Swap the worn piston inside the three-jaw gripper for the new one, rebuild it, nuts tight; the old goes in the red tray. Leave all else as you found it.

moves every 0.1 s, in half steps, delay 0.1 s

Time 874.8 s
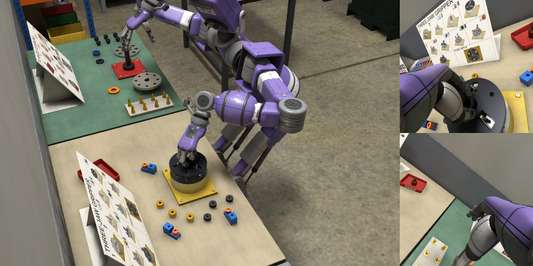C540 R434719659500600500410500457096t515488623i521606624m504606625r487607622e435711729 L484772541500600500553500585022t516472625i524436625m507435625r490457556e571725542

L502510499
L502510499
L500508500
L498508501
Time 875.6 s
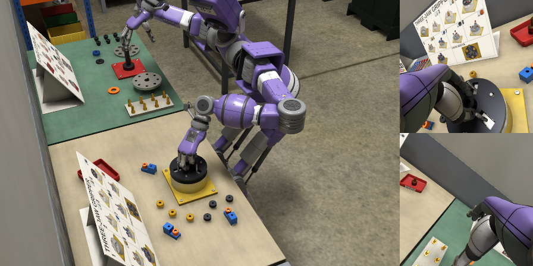C540 R434719659500600500410500457096t515488623i521606624m504606625r487607622e435711729 L484776541500600500553500585022t516472625i524436625m507435625r490457556e571726542

L500510500
L500508500
L498508501
L498508501
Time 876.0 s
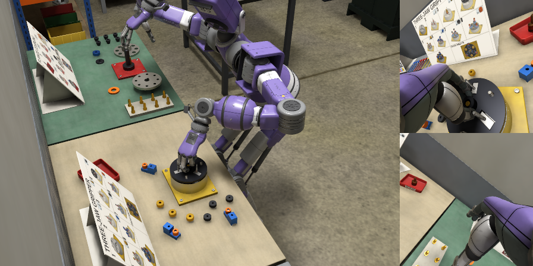C540 R434719659500600500410500457096t515488623i521606624m504606625r487607622e435711729 L484779541500600500553500585022t516472625i524436625m507435625r490457556e571727542

L498506501
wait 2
L500502500t502486496i499507498m499506497
Lt501500500i500501500m500501500
Lt500501500i500499500m500499500
Lt500501500i500498500m501498500
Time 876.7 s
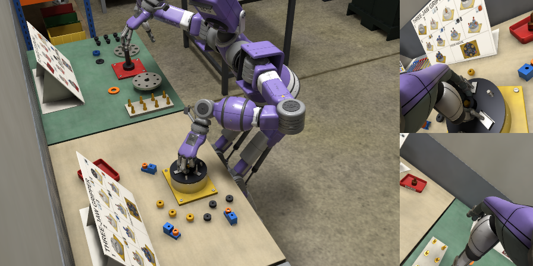C540 R434719659500600500410500457096t515488623i521606624m504606625r487607622e435711729 L484780541500600500553500585024t515474625i524436626m506435625r490457556e571727542

Lt500501500i500498500m500498500
Lt500502500i500497500m500497500
Lt500505500i500493500m500495500r500501504
Li499492500m500496500r500502506
Lt500505500i499491500r500503507
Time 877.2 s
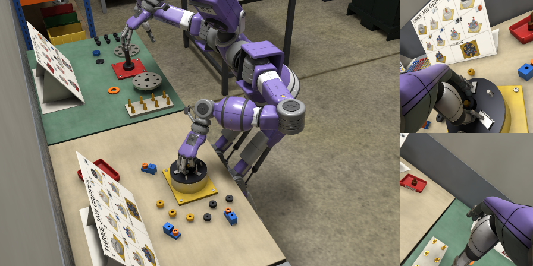C540 R434719659500600500410500457096t515488623i521606624m504606625r487607622e435711729 L484780541500600500553500585030t515476625i524433625m507430625r490458558e571727542

Lr500501505
Li500492501r500501504
L499498498i501492501
L499486498
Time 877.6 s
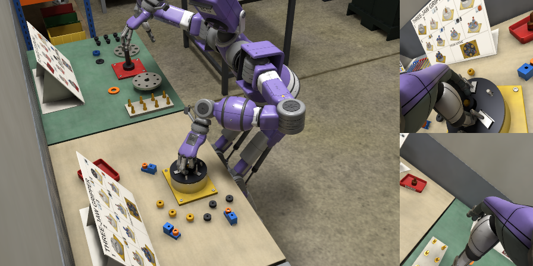C540 R434719659500600500410500457096t515488623i521606624m504606625r487607622e435711729 L484780541500600500553500585036t515480625i522430624m507428625r490460565e571727542

L499468498t501499500
L499452498t500498500i501498501
L500446500t500497500i500504500
L492448481498490497500t500498500i500505500
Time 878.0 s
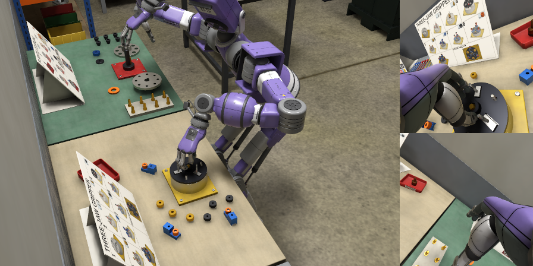C540 R434719659500600500410500457096t515488623i521606624m504606625r487607622e435711729 L484773541500600500553500585039t515479625i524423626m507428625r490460566e571726542

L478456446497478492500e457478491
Re502496503 L466468412496462488500i500502500e430472486
L461484388493450485500e409472488
L458502378494442482500
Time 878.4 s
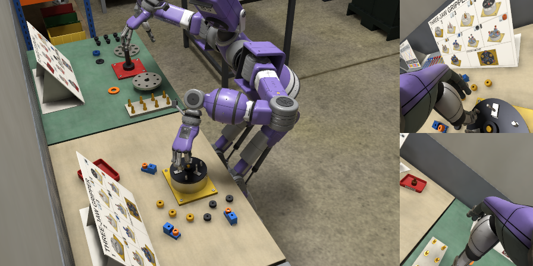C540 R434719659500600500410500457096t515488623i521606624m504606625r487607622e435710730 L479765528506600499536499593035t515478625i524428625m507428625r490460566e563722541

L458520378494438479500
L462552393497440480500
L473584420496446482500
L486594450497460487500
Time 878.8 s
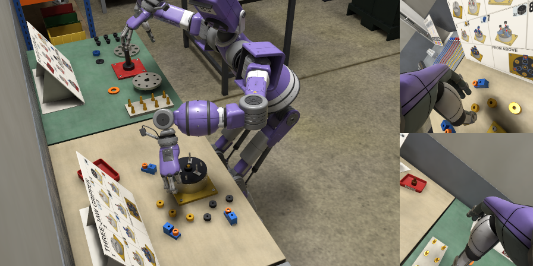C540 R434719659500600500410500457096t515488623i521606624m504606625r487607622e435710730 L472771506520598503495498600035t515478625i524429625m507428625r490460566e539720540

L494584477497476492500e446526512
L498556491498490497500e475514507
L499524498e494508502
hold
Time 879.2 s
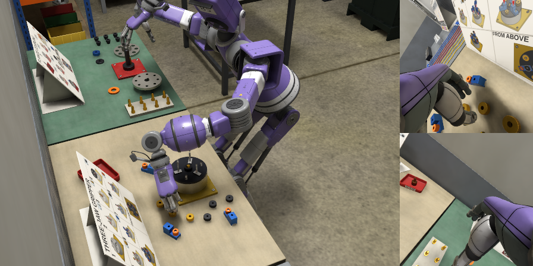C540 R434719659500600500410500457096t515488623i521606624m504606625r487607622e435710730 L471785501524597506479500598035t515478625i524429625m507428625r490460566e526725542

hold
hold
Lt500501500i500498500m500501500
Lt500508501i499490502m499510494
Lt500520501i496478501m498524477
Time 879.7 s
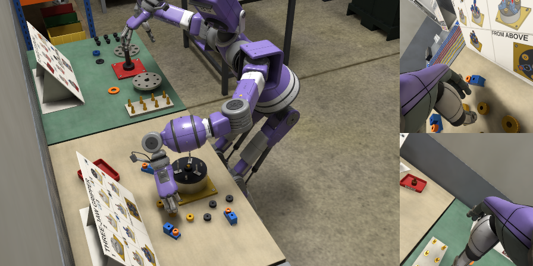C540 R434719659500600500410500457096t515488623i521606624m504606625r487607622e435710730 L471785501524597505479500598035t515478625i524427626m507429625r490460566e526725542

Lt500529499i495471499m499524462
Lt500526497i494477496m502515462
Li495488497m502505476
Lm500503490
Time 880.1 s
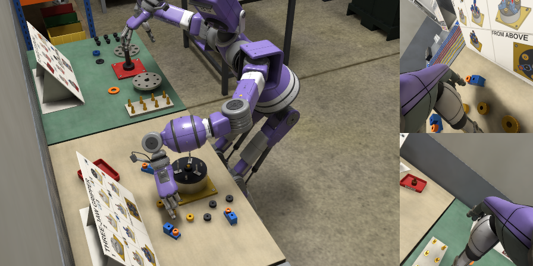C540 R434719659500600500410500457096t515488623i521606624m504606625r487607622e435710730 L471785501524597505479500598067t515508624i518398625m506455584r490460566e526725542

Lm500501494
Lt500501500
Lm500499497
hold
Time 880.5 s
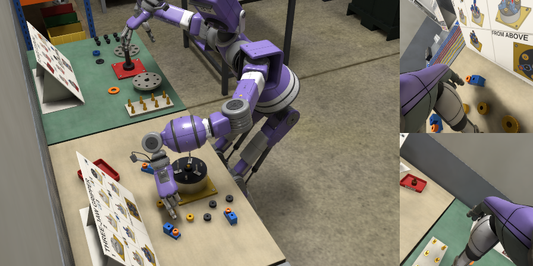C540 R434719659500600500410500457096t515488623i521606624m504606625r487607622e435710730 L471785501524597505479500598072t515512623i515395624m506456575r490460566e526725542

hold
L498506501t500490501i500504501
L498510501t500485502i499510502
L498514501t500484501i500511501
L498514501t500487500i500513500
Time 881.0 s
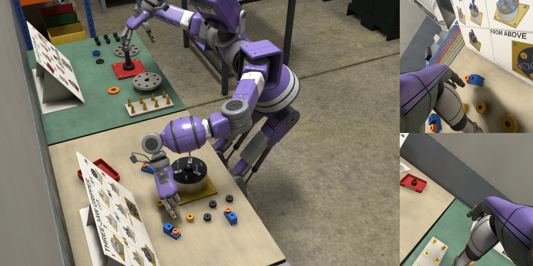C540 R434719659500600500410500457096t515488623i521606624m504606625r487607622e435710730 L471787501524597505479500598057t515501624i515402626m506456575r490460566e526726543

L498512501t500489500i500510500
L498512501t500488500i500511500
L500514500t500494500i500512500
L500514500t500496500
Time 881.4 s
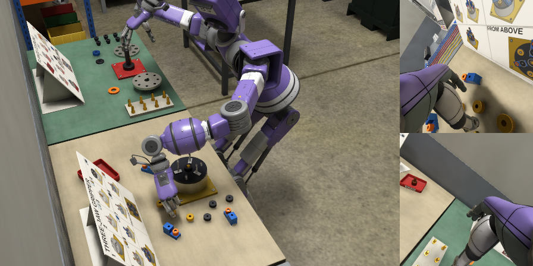C540 R434719659500600500410500457096t515488623i521606624m504606625r487607622e435710730 L470790502524597505479500598035t515486625i515417626m506456575r490460566e525727543

L500514500t500498500
L498514501t500498500
L500514500t500499500i500503500
L500514500t501491499i501511499m500500498r500499499
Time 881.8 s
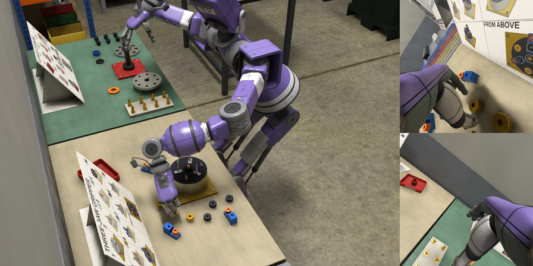C540 R434719659500600500410500457096t515488623i521606624m504606625r487607622e435710730 L470793502524597505479500598029t515484625i515423625m506456575r490460566e525728543

L502514499t500499500i499500500m500501500r500500501
L501514502i500497500r500500501
L500514500i499494500m500500501r500500501
L498512501
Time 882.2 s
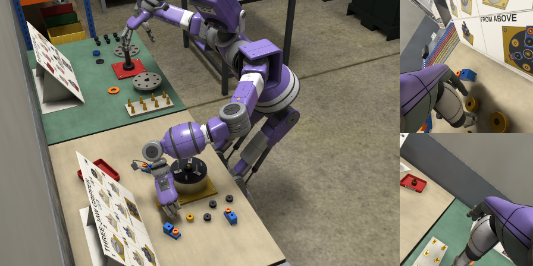C540 R434719659500600500410500457096t515488623i521606624m504606625r487607622e435710730 L470795502524597505479500598026t515482624i515425625m506457574r490460566e525730543

L500508500
hold
hold
L500500500
Lt500496500i500502500
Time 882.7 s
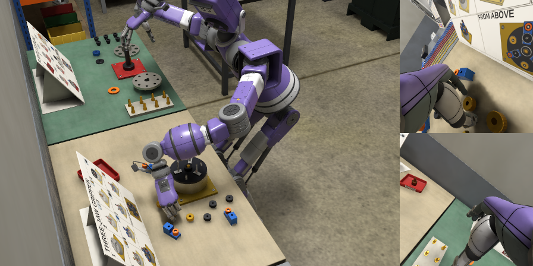C540 R434719659500600500410500457096t515488623i521606624m504606625r487607622e435710730 L470797502524597505479500598028t515482625i515424625m506457574r490460566e525731543

Lt500494500i500505500
Lt500494500
Lt500495500i500504500
Lt500496500i500504500
Lt500496500i500504500
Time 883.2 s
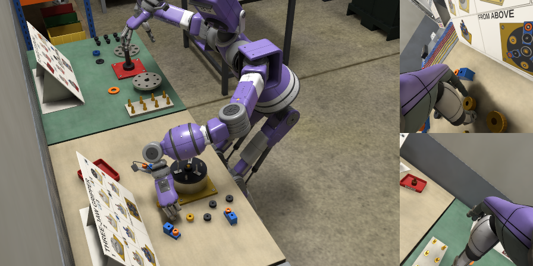C540 R434719659500600500410500457096t515488623i521606624m504606625r487607622e435710730 L470797502524597505479500598019t515476625i515428625m506457574r490460566e524731543

Lt500496500i500504500
Lt500495500i500504500
Lt500495500i500504500
Lt500499500i500501500
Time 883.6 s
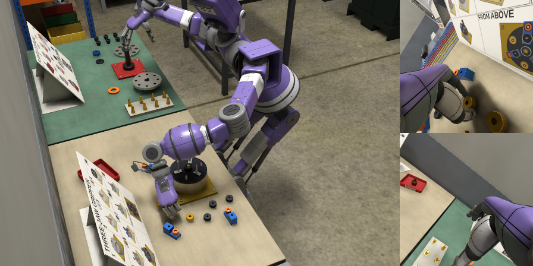C540 R434719659500600500410500457096t515488623i521606624m504606625r487607622e435710730 L470797502524597505479500598013t515472625i515432625m506457574r490460566e524731543

Lt500494498i501506498m500500499r500500499
Lt501487496i502513497m500500497r500500497
Lt501483494i502517495
Lm500500497r500500497
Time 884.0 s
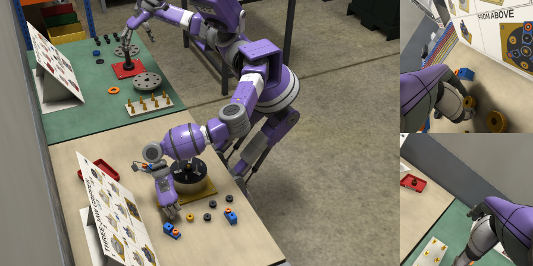C540 R434719659500600500410500457096t515488623i521606624m504606625r487607622e435711730 L470797502524597505479500598010t515470624i516434625m506456572r490460564e524731543

Lt501483495i502517495m500500497r500500497
Lm500500497r500500497
Lm500500497r500500497
L500498500
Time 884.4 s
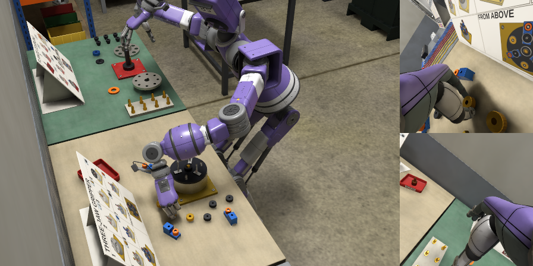C540 R434719659500600500410500457096t515488623i521606624m504606625r487607622e435710730 L470797502524597505479500598010t515470624i515434625m506456569r490460561e524731543

L500486500t502483495m500500497r500499497
L501468502500496500500
L501440502500488500500m500500497r500499498
L500416503500478500500e488462504
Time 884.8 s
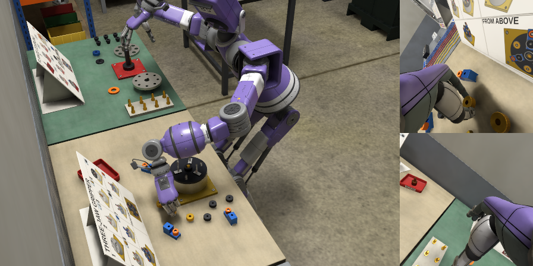C540 R434719659500600500410500457096t515488623i521606624m504606625r487607622e435711730 L470793502524597506477500597010t515470624i515434625m506456566r490459558e525730543

L503392510500466500500m500499498r500499499
L510380523500456500500
L523398546502452499500e494454505
Re498504497 L533420568502454499500e508430507
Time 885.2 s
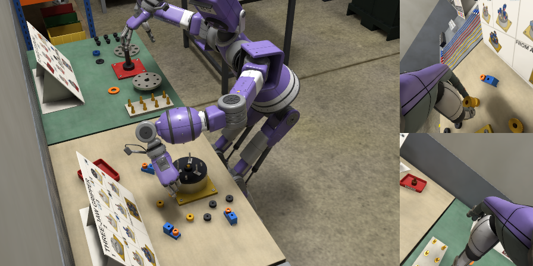C540 R434719659500600500410500457096t515488623i521606624m504606625r487607622e435710730 L472771505521597511454500589010t515470624i515434625m507455563r490458557e523721544

L542454589500454497500e519418508
L550484606500456497500e529424508
L540520590500466497500e521458504
L521548552502480499500e507496499
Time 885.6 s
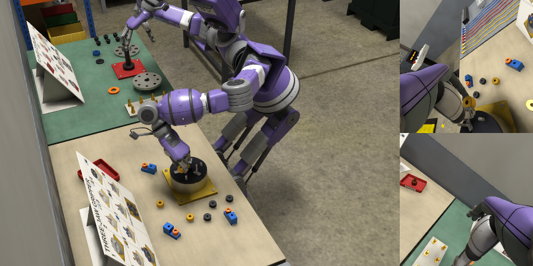C540 R434719659500600500410500457096t515488623i521606624m504606625r487607622e435711730 L480763524517597516429500570010t515470624i515434625m507455563r490458556e526707545

L506554521
L502544506
L503524500
hold
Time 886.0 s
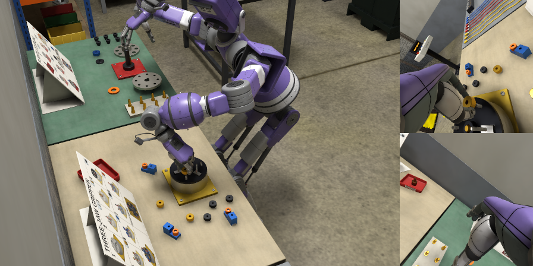C540 R434719659500600500410500457096t515488623i521606624m504606625r487607622e435711730 L482773528516597518425500566010t515470624i515434625m507455563r490458556e527708545

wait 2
L500502500
L500506500
L501508502
L501510502
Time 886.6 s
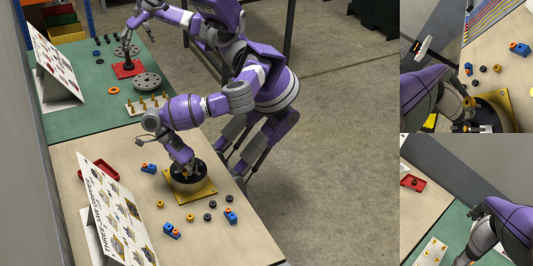C540 R434719659500600500410500457096t515488623i521606624m504606625r487607622e435711730 L482774528516597518425500566010t515470624i515434625m507455563r490458556e527709544

L501512502
L500512500
L500512500
L500512500
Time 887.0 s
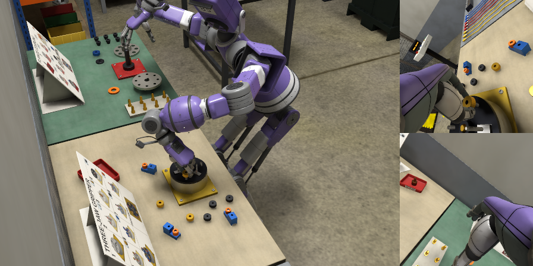C540 R434719659500600500410500457096t515488623i521606624m504606625r487607622e435711730 L482776529516597518425500566010t515470624i515434625m507455563r490458556e527710544

L500512500
L500512500
L498510501
Lt500484495m500500499r500499499
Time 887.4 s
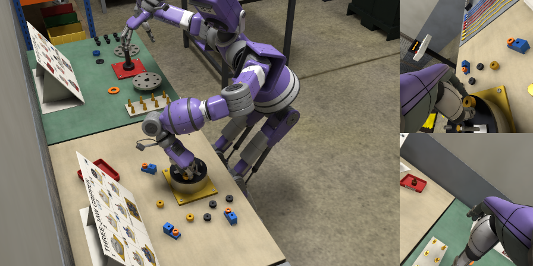C540 R434719659500600500410500457096t515488623i521606624m504606625r487607622e435711730 L482778529516597518425500566010t516470624i515434625m507455563r490458556e526711544

L500498500
hold
hold
hold
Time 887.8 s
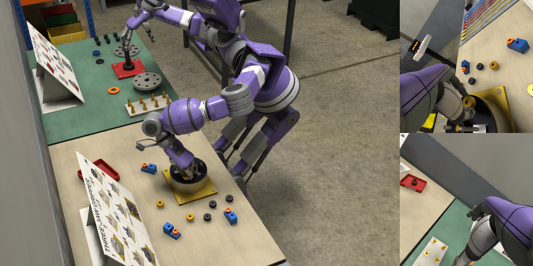C540 R434719659500600500410500457096t515488623i521606624m504606625r487607622e435711730 L482778529516597518425500566010t515470624i515434625m507455563r490457556e526711544

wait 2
L500500503500512500500t501482494i504519493
L500502503500532500500t501480494i504521493
L500502503500566500500
L498500504500596500500e555488490
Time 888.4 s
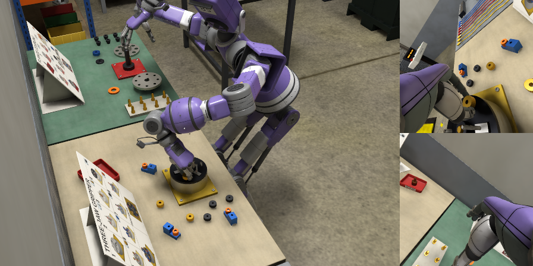C540 R434719659500600500410500457096t515488623i521606624m504606625r487607622e435711730 L482779529519597515436500577010t515470624i516434625m507455563r490457556e528710544

L499502506501612502500e574506485
L501502507503614500500t502480493e596534480
L502502506501614502500e607552484
L502502503500614500500
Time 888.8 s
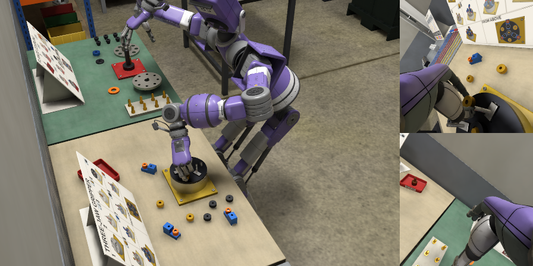C540 R434719659500600500410500457096t515488623i521606624m504606625r487607622e435711730 L482779529525597498509500600010t515469624i516434625m507455563r490457556e542712541

L504502505500616500500
L505502503501614502500
L505502503501610502500
L506502501501606502500
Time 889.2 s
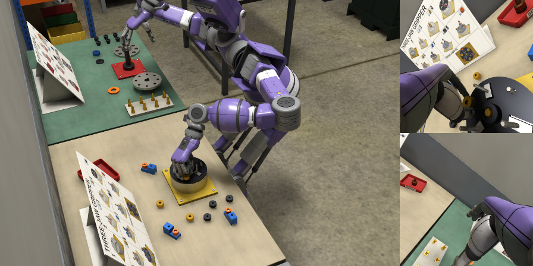C540 R434719659500600500410500457096t515488623i521606624m504606625r487607622e435711730 L483779529515597480579500561010t514469624i516434625m507455563r490457556e566722541

L506502501503600500500
L504502499503592500500
L504502499502590499500
L506502498500590500500t504480494
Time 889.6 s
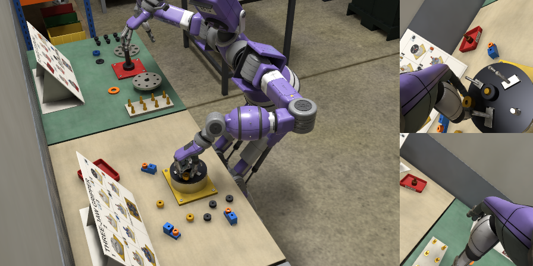C540 R434719659500600500410500457096t515488623i521606624m504606625r487607622e435711730 L483779529499597475600500497010t514469624i516434625m507455563r490457556e580729546

L505502496500590500500
L505502496500594500500
L503502498502602499500
L502502496502608499500
